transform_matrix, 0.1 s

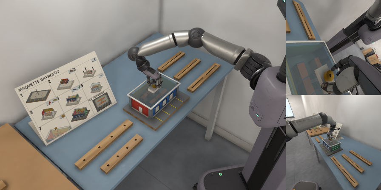R 453 -371 868, 0 1 -100, -85 52 1, 22, tips 13 15 105, 13 63 105, 5 36 62, -8 34 55. Base. Camera 697 658 1809, -13 -71 -69, -98 18 -1
matrix: -0.525 -0.851 -0.002 0.453 -0.851 0.525 0.007 -0.371 -0.005 0.005 -1.000 0.868; gripper: 0.022; thumb: 0.013 0.015 0.105; index: 0.013 0.063 0.105; middle: 0.005 0.036 0.062; ring: -0.008 0.034 0.055
base: 0.000 0.000 0.000

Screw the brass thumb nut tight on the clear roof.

matrix: -0.517 -0.856 -0.002 0.452 -0.856 0.517 0.004 -0.372 -0.002 0.004 -1.000 0.868; index: 0.012 0.064 0.105; middle: 0.005 0.036 0.063
